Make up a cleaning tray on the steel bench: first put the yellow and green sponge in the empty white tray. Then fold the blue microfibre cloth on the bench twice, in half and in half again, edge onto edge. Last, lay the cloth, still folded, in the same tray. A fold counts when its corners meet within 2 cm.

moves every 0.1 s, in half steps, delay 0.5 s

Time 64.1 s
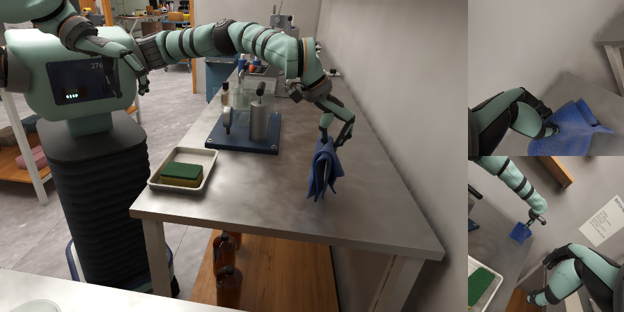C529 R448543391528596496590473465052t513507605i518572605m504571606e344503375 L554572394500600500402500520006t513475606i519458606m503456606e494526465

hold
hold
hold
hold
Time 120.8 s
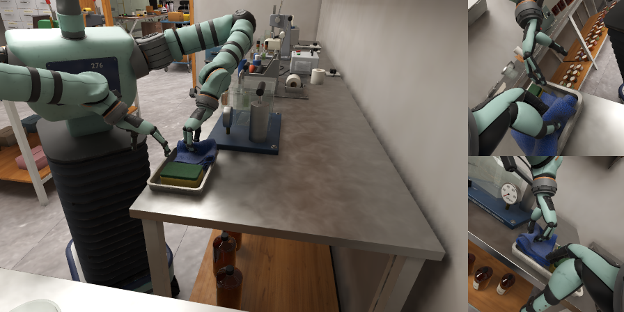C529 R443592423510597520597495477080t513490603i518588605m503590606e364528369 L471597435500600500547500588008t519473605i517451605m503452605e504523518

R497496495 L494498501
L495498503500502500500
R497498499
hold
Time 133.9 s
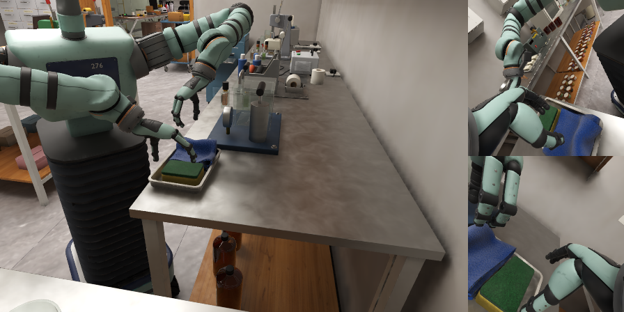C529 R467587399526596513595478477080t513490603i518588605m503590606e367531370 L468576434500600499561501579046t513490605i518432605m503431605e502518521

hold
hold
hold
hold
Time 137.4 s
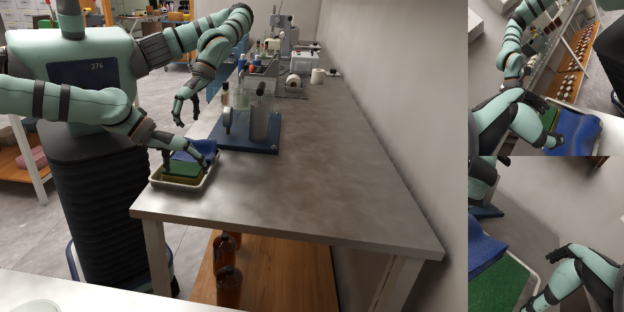C529 R472591396526596513595477477080t513490603i518588605m503590606e371535371 L468576434500600499561501579046t513490605i518432605m503431605e502518521

R497518502
R498512504
R498506508
R499500510
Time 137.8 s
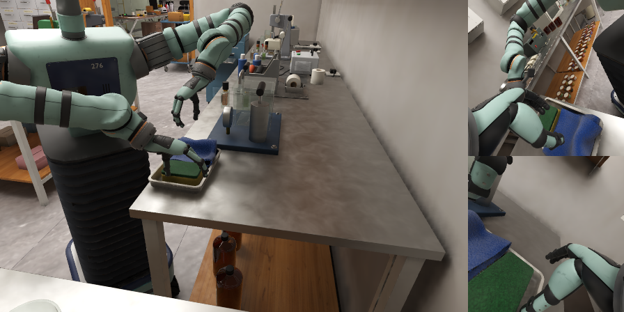C529 R472595397527595513594476477080t513490603i518588605m503590606e371539370 L468576434500600499561500579046t513490605i518432605m503431605e502518521

R499498510
R499496510
R499496510
R499498510
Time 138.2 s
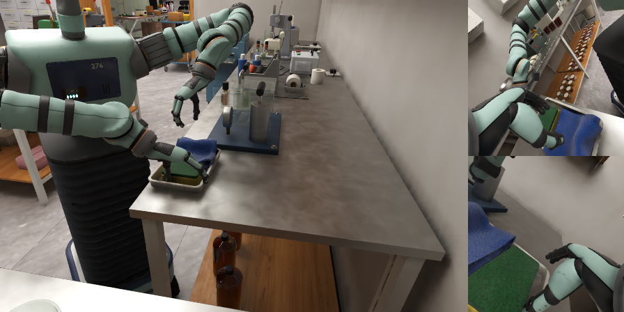C529 R472599397527595513594476477080t512490603i518588605m503590606e371542371 L468576434500600499561500579046t513490605i518432605m503431605e502518521

R499498510
R497496507
R497496502
R496496493
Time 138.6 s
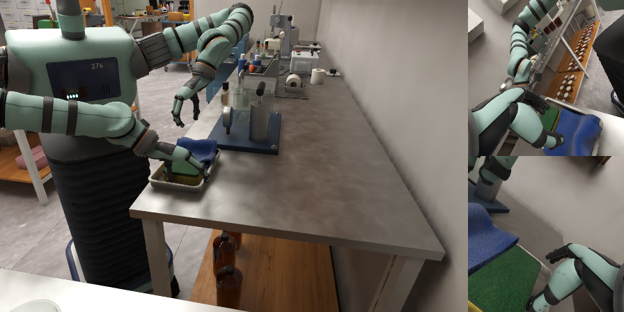C529 R472599399527595513594476477080t512490603i518588605m503590606e372542371 L468576434500600499561501579046t513490605i518432605m503431605e502518521

R494494485
R494488482
R495482484
R495474491
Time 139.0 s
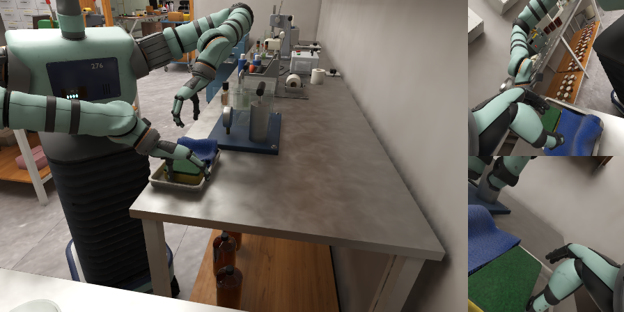C529 R472599401527595513594476477080t512490603i518588605m503590606e373542371 L468576434500600499561501579046t513490605i518432605m503431605e502518521

R495468496
R495468496
R496472498
R497482499
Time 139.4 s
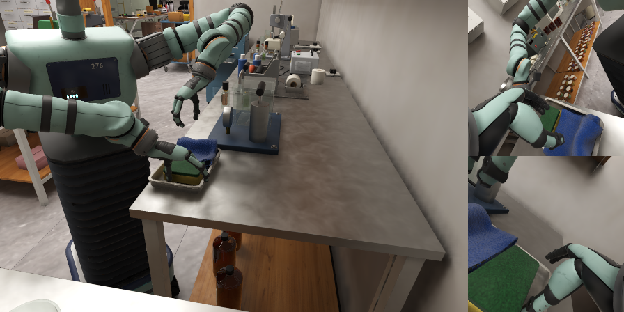C529 R472597398527595513594476477080t512490603i518588605m503590606e371540371 L468576434500600499561500579046t513490605i518432605m503431605e502518521

R497492499
hold
hold
hold
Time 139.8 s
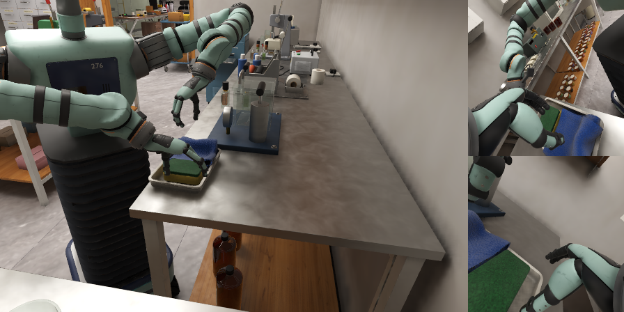C529 R471591396527595513594476477080t512490603i518588605m503590606e370535370 L468576434500600499561501579046t513490605i518432605m503431605e502518521

hold
hold
hold
hold
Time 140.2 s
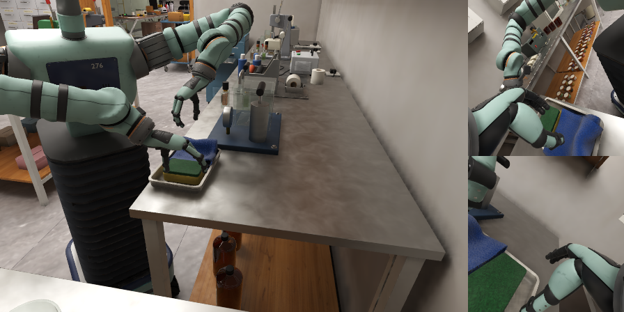C529 R472590396527595513594476477080t512490603i518588605m503590606e370535370 L468576434500600499561501579046t513490605i518432605m503431605e502518521

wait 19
R499498503 L498494501
R513500502 L496484505
R525502499 L495470508
R530504499500502500500 L493464509
R531506500 L493462509
R523510503500500500500 L493460509
R513516502 L493460509
R507520500 L493460509
R503520501 L492462507
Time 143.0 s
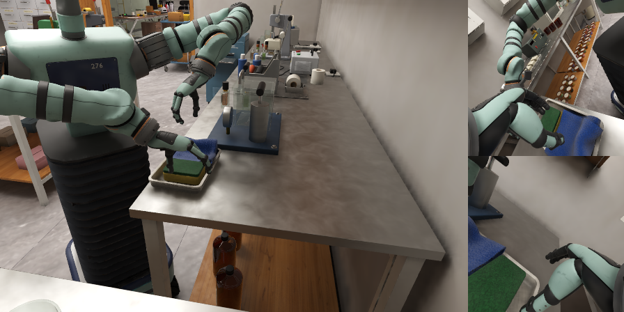C529 R476591396527595513594476477080t512490603i518588605m503590606e375536373 L468572435500600499561501579046t513490605i518432605m503431605e501517523

R499518503 L492466507
R499512505 L494470506
R499506510 L496482505
R497500511
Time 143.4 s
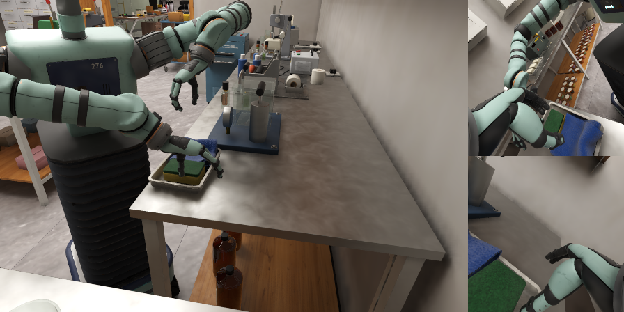C529 R481595396527596513594477476080t512490603i518588605m503590606e379539375 L467563437500600499561501579046t513490605i518432605m503431605e500516526

R494496510
R493496509
R493498509
R492498510
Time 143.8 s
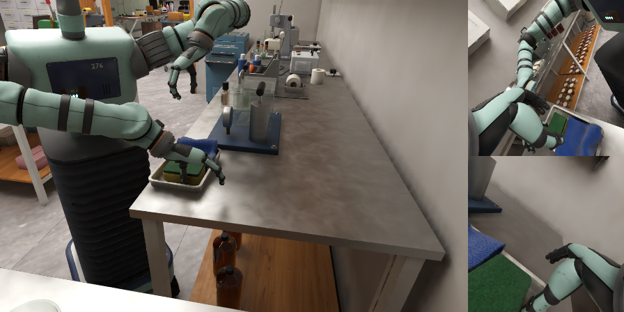C529 R482599397527595513594477476080t512490603i518588605m503590606e380542375 L466557438500600499561501579046t513490605i518432605m503431605e499515527

R492496510
R493496509
R492496507
R492496507
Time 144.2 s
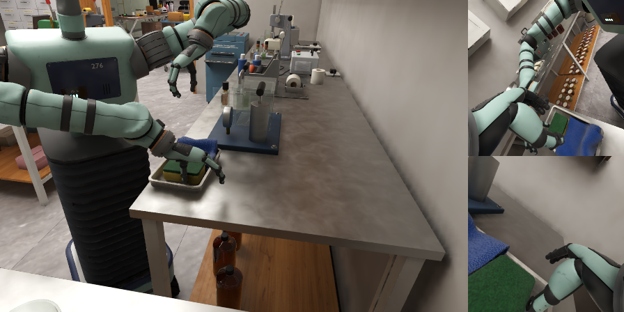C529 R481599399527595513594477476080t512490603i518588605m503590606e380542375 L466557439500600499561501579046t513490605i518432605m503431605e499515527

Rt501499500
hold
R496496493
R494496485
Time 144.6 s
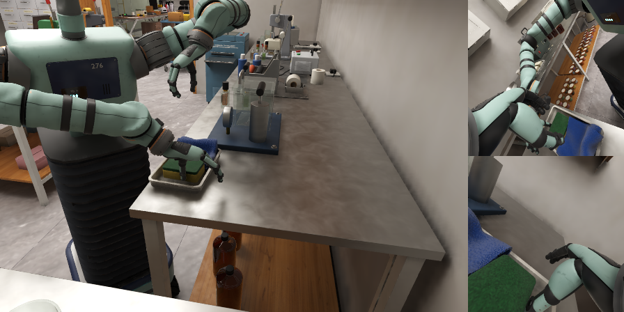C529 R480599401527595513594477476080t512490603i518588605m503590606e379542375 L466557439500600499561500579046t513490605i518432605m503431605e499515527

R491490485
R491484485t500501500
R489476490
R488468496
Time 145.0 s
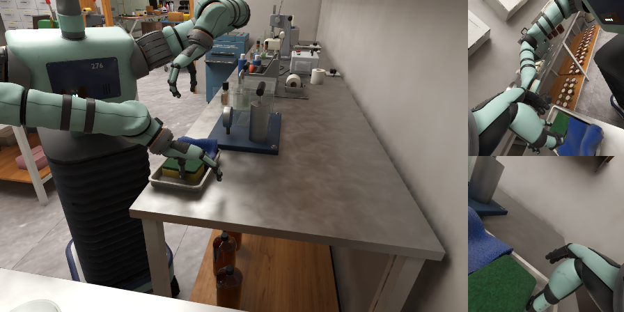C529 R480599401527595513594477476080t513489603i518588605m503590606e379542375 L466557439500600499561500579046t513490605i518432605m503431605e499515527

R482466497
R475470496
R470478497
R471484499
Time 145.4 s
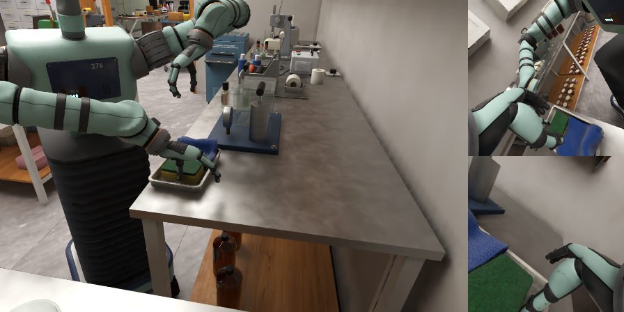C529 R478597397527595513594477476080t513489603i518588605m503590606e377539373 L466557439500600499561500579046t513490605i518432605m503431605e499515527

R482490501
hold
hold
hold
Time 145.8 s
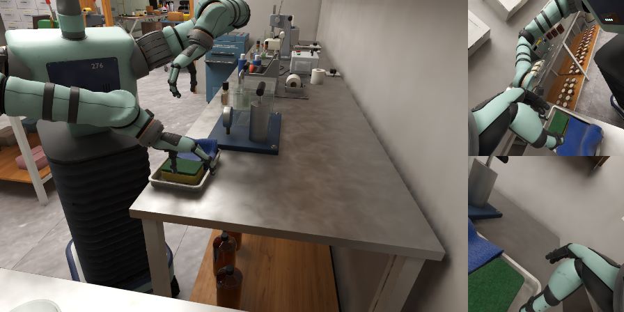C529 R474591396527595513594476476080t513490603i518588605m503590606e372535371 L466557439500600499561501579046t513490605i518432605m503431605e499515527

hold
R496496500
hold
hold
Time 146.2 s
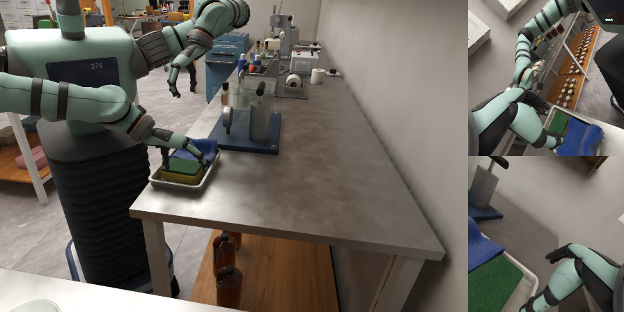C529 R472589396527595513594477476080t513490603i518588605m503590606e370534371 L466557439500600499561501579046t513490605i518432605m503431605e499515527

hold
hold
hold
hold
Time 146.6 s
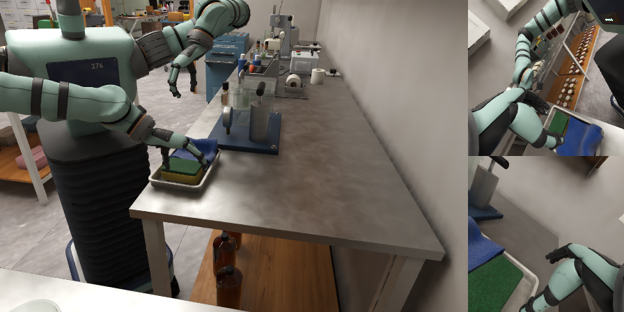C529 R472589396527595513594477476080t513490603i518588605m503590606e370534371 L466557439500600499561500579046t513490605i518432605m503431605e499515527

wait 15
R497480499 L497492502t500502500i500497500m500498500
R496460498 L498488504t500508500i500492500m500492500
R492448495 L499486505t500513500i500487500m500487500
R489442493 L498484508t500517499i500486500m500483500
R479438489 L497484507t500514498i500489500m500486500
R469436483 L497484507i500492499
R460434480 L497484507
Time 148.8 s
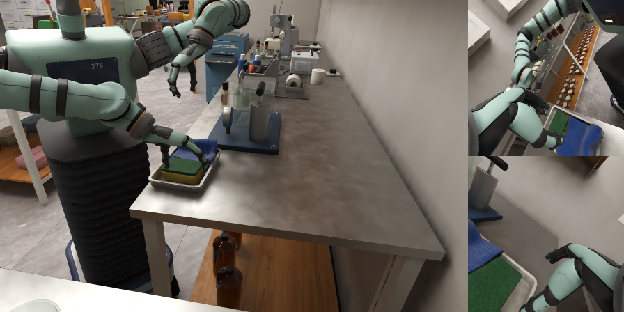C529 R472585396527595513594477476080t513490603i518588605m503590606e370531371 L467556439500600499561500579051t513492605i518429605m503429605e499515527

R453434477 L497484507i500498499
R452436478 L499486505
R455440480 L499486505
R464450482 L499486505
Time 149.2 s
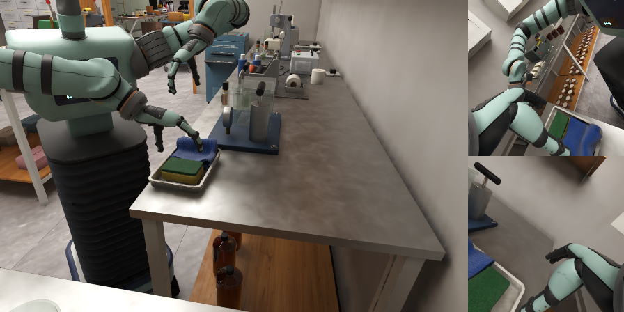C529 R468572393527595513594477476080t513490603i518588605m503590606e364522371 L467553440500600499561501579081t512509604i518413605m503411605e499515528

R474464488 L499488505
R485480495
hold
hold
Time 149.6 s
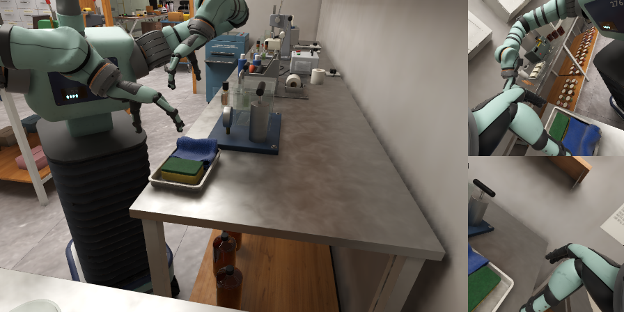C529 R458559388527595513594476476080t513490603i518588605m503590606e352515370 L467551442500600499561501579081t513510603i518414605m503411605e498515530

hold
hold
hold
hold
